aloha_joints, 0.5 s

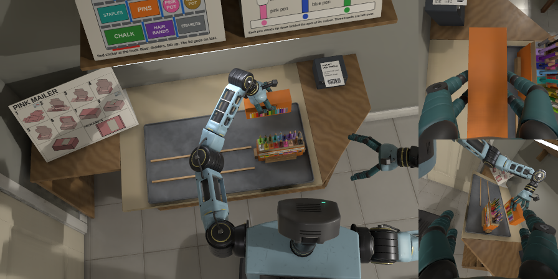R joints 10 61 22 130 -54 80 -156, 356 -181 318, 15 88 -44, 87 10 49, 112, tips 19 -66 131, 19 66 131, -19 66 131, -19 -66 131. L joints 78 19 -55 54 -98 91 -140, 628 100 174, 8 -42 -90, -98 -18 0, 49, tips 19 32 131, 19 -34 131, -19 -33 131, -19 32 131. Torso joints 604. Base. Camera -169 115 1729, 38 12 -92, 6 -99 -10
[1.369, 0.334, -0.955, 0.938, -1.719, 1.593, -2.441, 0.44, 0.019, 0.032, 0.131, 0.019, -0.034, 0.131, -0.019, -0.033, 0.131, -0.019, 0.032, 0.131, 0.167, 1.072, 0.376, 2.261, -0.943, 1.400, -2.723, 1.00, 0.019, -0.066, 0.131, 0.019, 0.066, 0.131, -0.019, 0.066, 0.131, -0.019, -0.066, 0.131, 0.604, 0.000, 0.000, 0.000]

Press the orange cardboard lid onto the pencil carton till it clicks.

[1.395, 0.446, -0.824, 1.423, -1.612, 1.782, -2.035, 0.30, 0.019, 0.014, 0.127, 0.019, -0.007, 0.124, -0.019, -0.006, 0.124, -0.019, 0.005, 0.123, 0.165, 1.071, 0.376, 2.262, -0.945, 1.400, -2.723, 1.00, 0.019, -0.066, 0.131, 0.019, 0.066, 0.131, -0.019, 0.066, 0.131, -0.019, -0.066, 0.131, 0.605, 0.000, 0.000, 0.000]
